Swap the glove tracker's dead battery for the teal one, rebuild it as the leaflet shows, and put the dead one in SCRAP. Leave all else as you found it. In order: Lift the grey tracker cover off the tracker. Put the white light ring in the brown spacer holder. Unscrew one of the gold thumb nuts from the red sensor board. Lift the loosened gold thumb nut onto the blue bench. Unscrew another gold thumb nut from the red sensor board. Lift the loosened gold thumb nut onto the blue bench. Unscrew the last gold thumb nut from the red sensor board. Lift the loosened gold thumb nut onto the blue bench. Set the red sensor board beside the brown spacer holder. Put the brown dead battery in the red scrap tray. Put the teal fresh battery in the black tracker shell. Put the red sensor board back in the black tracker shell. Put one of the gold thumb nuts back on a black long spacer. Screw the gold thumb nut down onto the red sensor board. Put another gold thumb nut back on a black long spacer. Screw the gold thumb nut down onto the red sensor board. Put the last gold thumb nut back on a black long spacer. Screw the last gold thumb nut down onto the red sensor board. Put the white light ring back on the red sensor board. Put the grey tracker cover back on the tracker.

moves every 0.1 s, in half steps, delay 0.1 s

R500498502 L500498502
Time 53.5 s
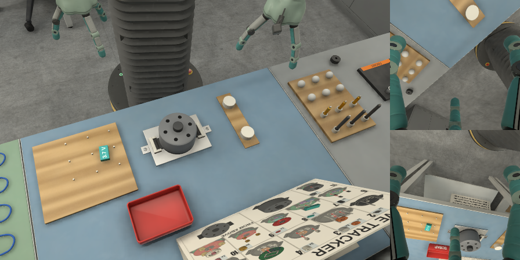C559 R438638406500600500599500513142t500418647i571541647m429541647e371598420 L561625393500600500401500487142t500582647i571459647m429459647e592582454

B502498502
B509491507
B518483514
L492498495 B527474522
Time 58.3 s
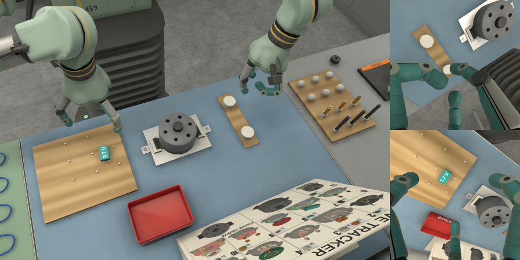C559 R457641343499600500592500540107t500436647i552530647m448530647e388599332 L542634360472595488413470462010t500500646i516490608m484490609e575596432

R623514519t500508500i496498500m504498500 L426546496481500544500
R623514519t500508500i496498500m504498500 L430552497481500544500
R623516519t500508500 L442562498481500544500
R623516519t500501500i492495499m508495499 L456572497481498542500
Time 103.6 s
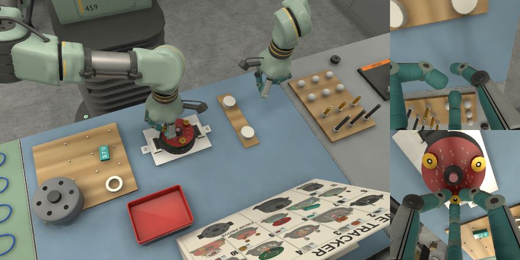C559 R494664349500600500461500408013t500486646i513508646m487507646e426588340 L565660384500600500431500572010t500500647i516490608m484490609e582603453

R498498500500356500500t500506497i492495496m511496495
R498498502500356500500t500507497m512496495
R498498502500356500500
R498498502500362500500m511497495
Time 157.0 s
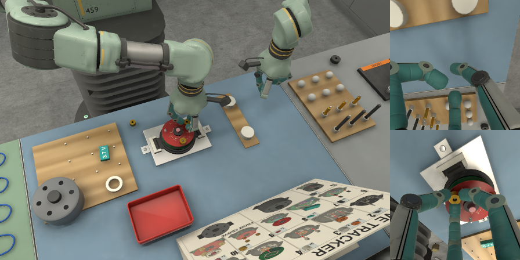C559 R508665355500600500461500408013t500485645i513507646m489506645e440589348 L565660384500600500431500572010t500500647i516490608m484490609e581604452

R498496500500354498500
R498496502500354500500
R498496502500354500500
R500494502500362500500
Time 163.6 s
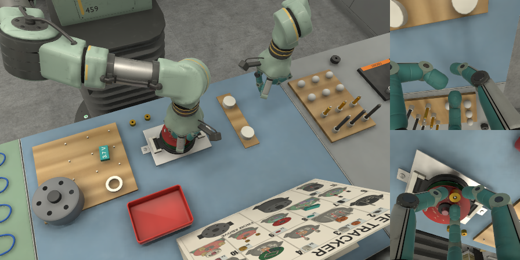C559 R506665341500600500407500462025t500479647i518510647m483510646e436592345 L565660384500600500431500572010t500500647i516490608m484490609e581604453

hold
hold
R496498502500498500500t500504500i496498500m503498500
R496498502500494500500t500505500i495498500m504498500
R496498502500490500500t500505500i495498500m504497500
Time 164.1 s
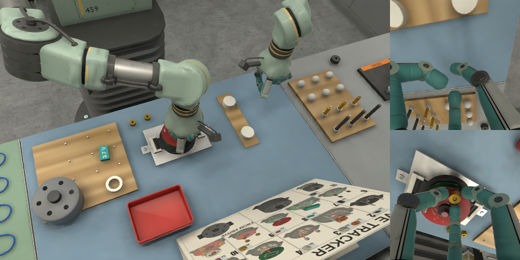C559 R506665341500600500408500462022t500481647i517509647m483510647e436593345 L565660384500600500431500572010t500500647i516490608m484490609e581604453

R498498500500484500500t500502499i497498498m503498499
R496498500500470500500t500505498i494496497m506497497
R496498502500452500500t500508496i490494494m509495495
R498498502500418500500m509495495
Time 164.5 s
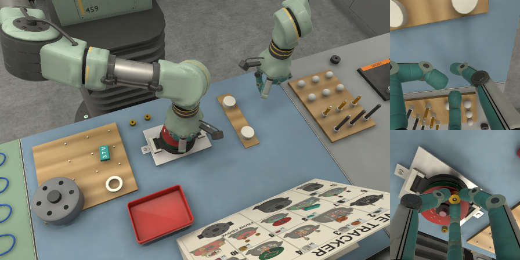C559 R506665341500600500413500450014t500484646i513508646m487507646e436593345 L565660384500600500431500572010t500500647i516490608m484490609e581604453

R498498502500386500500t500508496i491494495
R498498502500366500500i492493496m509496496
R498496502498358500500i493492496
R498496504500354500500t500506498i495493497m508498497
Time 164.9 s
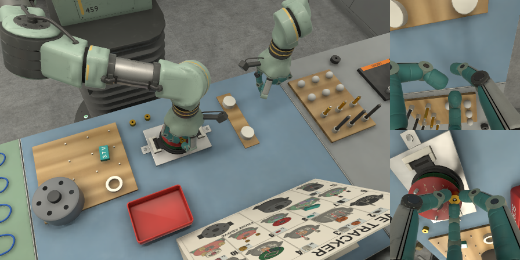C559 R506665341500600500463500407013t500485646i511509646m487506645e436592345 L565660384500600500431500572010t500500647i516490608m484490609e581604453

R498496504500354500500i494492496m509498496
R498498504500354500500t500507497i493492495m510496495
R498498502500362500500
R498498502500402500500
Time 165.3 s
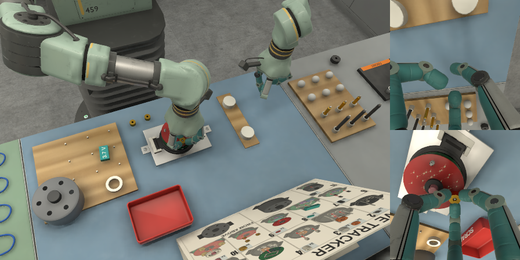C559 R506665341500600500556500417013t500485646i512508646m488507646e437590346 L565660384500600500431500572010t500500647i516490608m484490609e581604453

hold
hold
hold
hold
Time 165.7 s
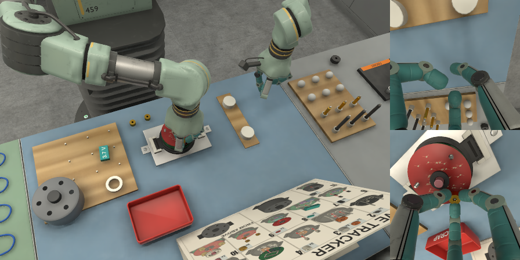C559 R506665341500600500573500431013t500485646i512508646m488507645e437590346 L565660384500600500431500572010t500500647i516490608m484490609e581604453

hold
R496492504500502500500t500506498i495494497m507497497
R496488504500506500500t500502499i498498499m502499499
R496482502500526500500t500499500i501500500m499500500
R496478502500552500500t500498500i502501500m498501500
R496480500500588498500t500497500i502501500m497501500
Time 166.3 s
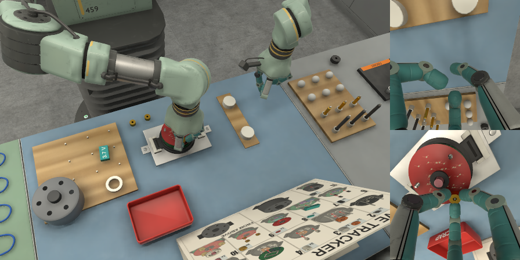C559 R506664341500600500569500428015t500484647i513508646m487507646e437589346 L565660384500600500431500572010t500500647i516490608m484490609e581604453

R496486502500618498500i502502500m497502500
R496492500500636500500i503501500
R498496502500644500500t500499500m498502501
R498498502500646500500t500499500e504514498
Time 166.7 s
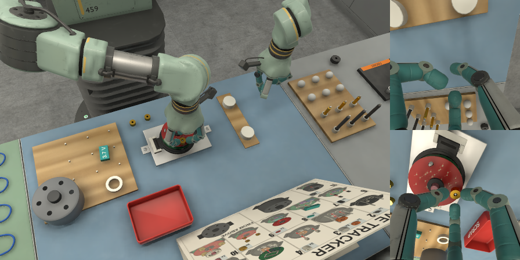C559 R506662341500600500503500400021t500481647i516510646m484509646e436588346 L565660384500600500431500572010t500500647i516490608m484490609e581604453

R498498502500646500500
R496496502500646500500
R496496502500646500500
R498498502500646500500
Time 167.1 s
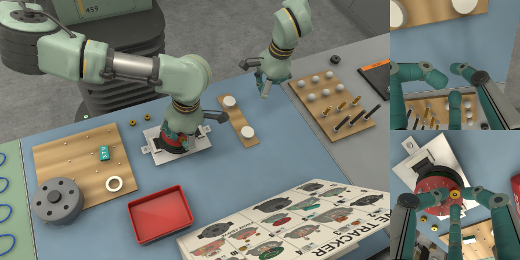C559 R506662341500600500433500426023t500480647i517510646m483510647e436589346 L565660384500600500431500572010t500500647i516490608m484490609e581604453

R498498502500646500500
R498498502500646500500
R498496502500646500500m499500500
R496496502498646500500e500518496
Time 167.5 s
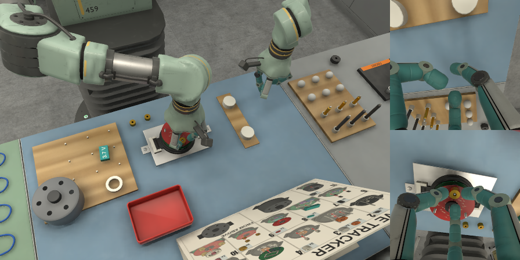C559 R506662341500600500400500505023t500480647i517510646m483510647e436591345 L565660384500600500431500572010t500500647i516490608m484490609e581604453

R496496502498646500500
R496498502500646500500
R498498502500646498500
R498498500500648498500
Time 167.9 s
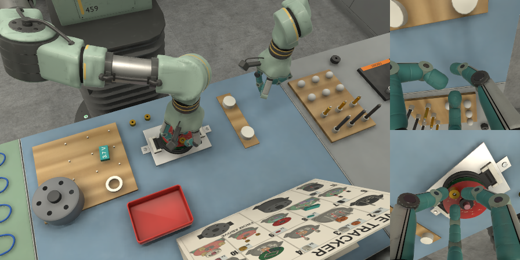C559 R506661341500600500440500580023t500480647i517510646m483510647e435593344 L565660384500600500431500572010t500500647i516490608m484490609e581604453

R498498502500646500500
R496498502500646500500
R496500502500646500500
R498506502500646500500
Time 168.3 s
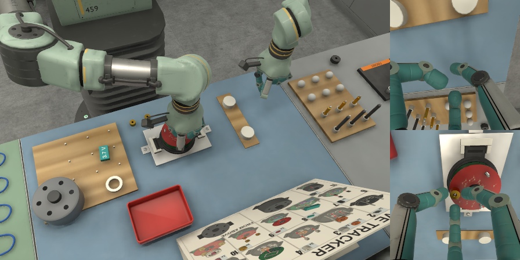C559 R506662341500600500535500594023t500480647i517510646m483510647e435596343 L565660384500600500431500572010t500500647i516490608m484490609e581604453

R498510502500646500500
R498514502500646500500
R498514502500638498500
R496508502500598498500
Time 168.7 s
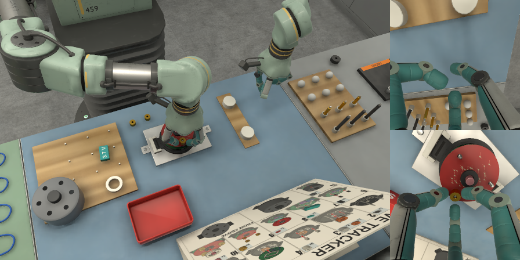C559 R506664341500600500594500533023t500480647i517510646m483510647e435600343 L565660384500600500431500572010t500500647i516490608m484490609e581604453

R496504502
R498498502500516500500
R498498502
hold
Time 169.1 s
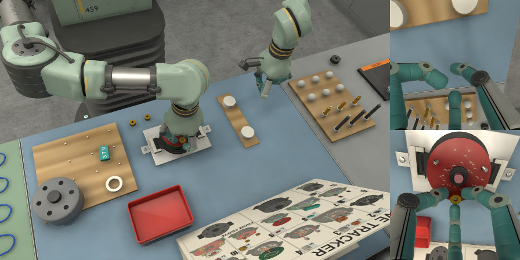C559 R506665341500600500600500501023t500480647i517510646m483510647e435601343 L565660384500600500431500572010t500500647i516490608m484490609e581604453

Rt500504500i497498500m504498500
R498498500500496500500t500505500
R496498500500490500500i497498500m504498500
R498496502500474500500t500502499i497499499m503498498
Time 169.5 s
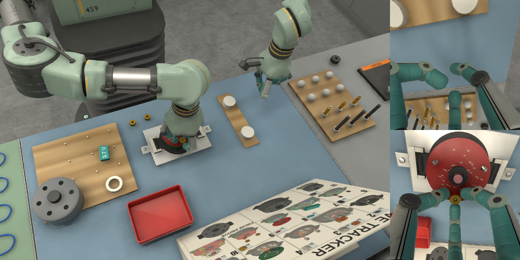C559 R506665341500600500600500502017t500484647i515508646m485508647e435601343 L565660384500600500431500572010t500500647i516490608m484490609e581604453

R496496502500452500500t500505498i493496497m507496497
R498496500500418500500t500505497i492496496m508496496
R496496500500386500500t500505498
R496496500500364500500i494496497
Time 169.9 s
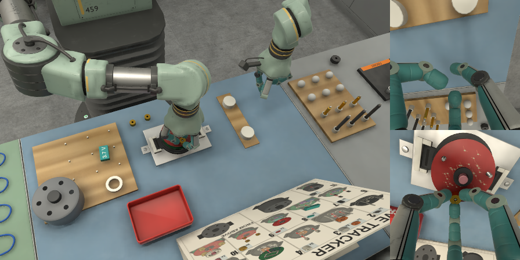C559 R506665341500600500593500536014t500486646i513508646m487507646e435599343 L565660384500600500431500572010t500500647i516490608m484490609e581604453

R498496500500356498500t500505498i493495497m509496496
R498496500500354500500t500506497i492494496m510496495
R498496500500354500500t500507497i491494495m511495494
R498496500498354500500
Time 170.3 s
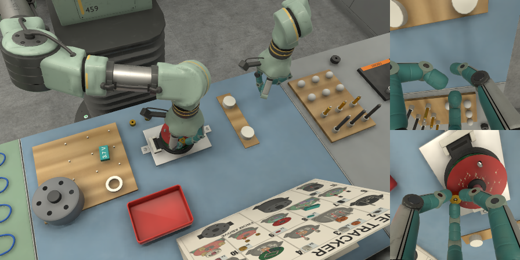C559 R506665340500600500544500590013t500486646i513508646m487507646e435597343 L565660384500600500431500572010t500500647i516490608m484490609e581604453

R498496500500354498500
R498496500500354500500i491494495
R498496502500352500500
R498496502498352500500
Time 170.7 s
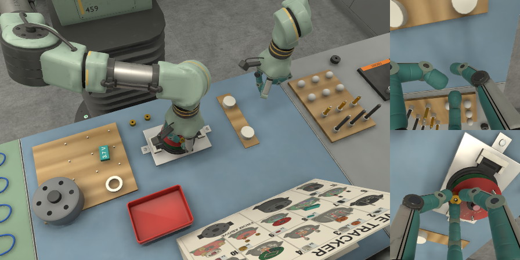C559 R506665340500600500449500586013t500487646i513508646m487507646e436594344 L565660384500600500431500572010t500500647i516490608m484490609e581604453

R500496502500354500500
R500496502500354500500
R500496502500354500500
R498496502500354498500
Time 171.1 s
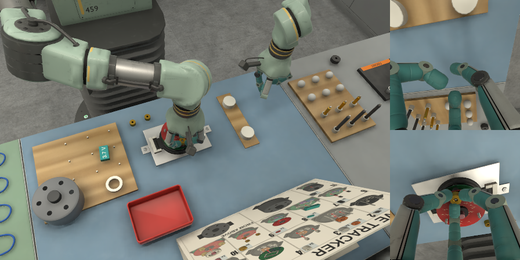C559 R506665341500600500401500515013t500487646i513508646m487507646e437592345 L565660384500600500431500572010t500500647i516490608m484490609e581604453

R498496502500354498500
R498498502500354500500
R498498502500352500500
R498496502500352500500
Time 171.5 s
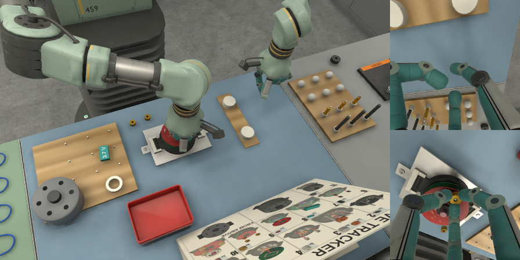C559 R506665341500600500425500433013t500487646i512508646m487507646e437591346 L565660384500600500431500572010t500500647i516490608m484490609e581604453

R498496502500354500500t500506497m512496495
R496496502500354500500
R496498502500354500500
R496498502500352500500
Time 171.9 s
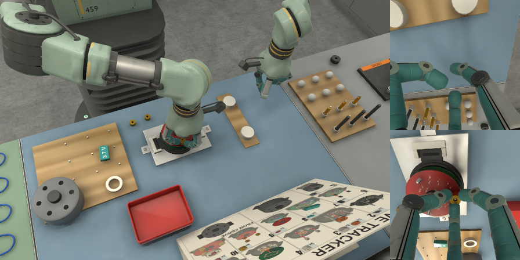C559 R506665341500600500504500400013t500486646i512507646m487507646e437590346 L565660384500600500431500572010t500500647i516490608m484490609e581604453

R496498502500362500500
R496498502500402500500
R498498502500450500500
Rt500505497i493496496m510497495
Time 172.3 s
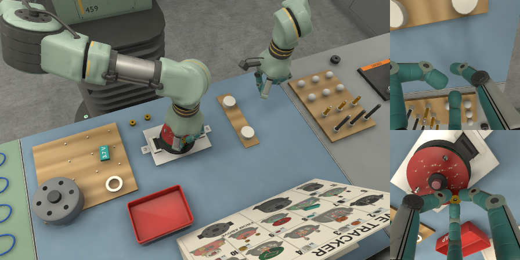C559 R506665341500600500567500426013t500486646i513507646m487507646e437589346 L565660384500600500431500572010t500500647i516490608m484490609e581604453

Rt500504498i494497497m508498496
hold
R498496504t500503499i496498498m506499498
R498492502t500501499i498499499m502499499
R498486502500506498500t500499500i501500500m499500500
R498482502500526498500t500498500i502501500m499501500
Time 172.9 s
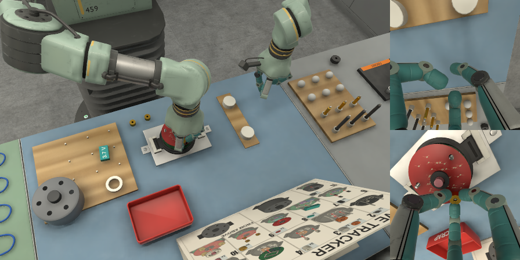C559 R506665341500600500572500431014t500486646i513508646m486507646e437589346 L565660384500600500431500572010t500500647i516490608m484490609e581604453

R496478500500552500500t500497500i503501500m498502500
R496482500500588500500i502501500
R498488500500618500500t500497500i502501500m498501500
R498494502500638500500m498501500e502510500
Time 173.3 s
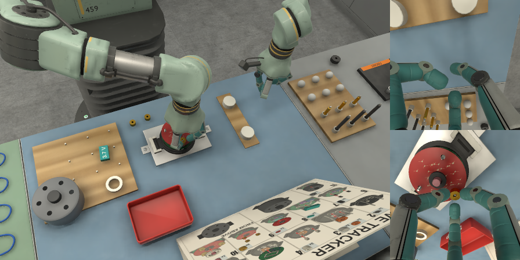C559 R506662341500600500543500410020t500482646i516509646m484509646e437587346 L565660384500600500431500572010t500500647i516490608m484490609e581604453

R498496502500644500500
R496498502500646500500t500499501i501501501
R496496500500646498500
R496496502500646498500
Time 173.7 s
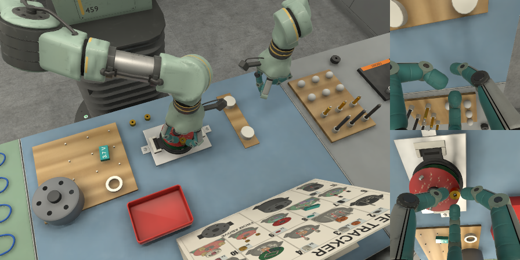C559 R506661341500600500459500409023t500480646i517509646m483510646e437589346 L565660384500600500431500572010t500500647i516490608m484490609e581604453

R498496502500646500500
R498498502500646500500
R498498502500646500500
R498498502500646500500
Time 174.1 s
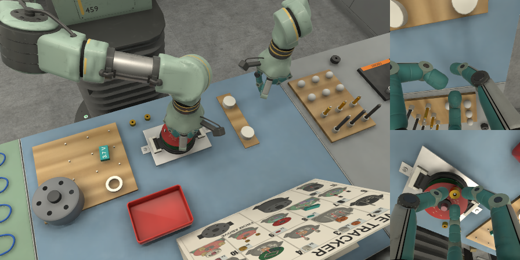C559 R506661341500600500404500473024t500480647i517510647m483510646e436589346 L565660384500600500431500572010t500500647i516490608m484490609e581604453

R496498502500646500500e502518496
R496498502500646500500
R496498502500646500500
R498498502500646500500
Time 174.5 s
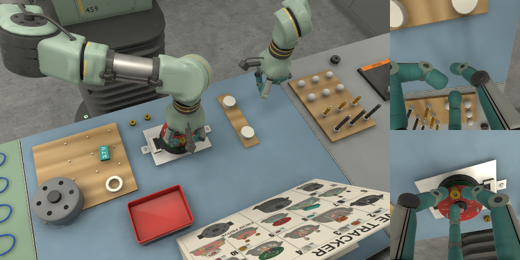C559 R506661341500600500418500557024t500480647i517510647m483510646e436592345 L565660384500600500431500572010t500500647i516490608m484490609e581604453

R498496502500646500500
R498498502500646500500
R496498502500646500500
R496498502500646500500
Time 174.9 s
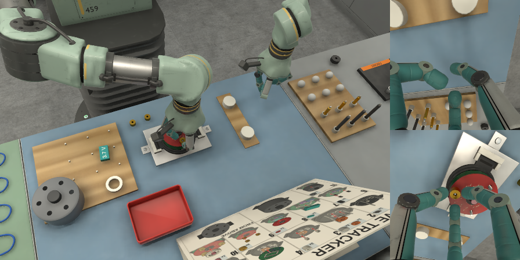C559 R506661341500600500492500600024t500480647i517510647m483510646e436593344 L565660384500600500431500572010t500500647i516490608m484490609e581604453

R496500500500646500500
R498506502500646500500
R498512502500648500500
R498514502500648500500
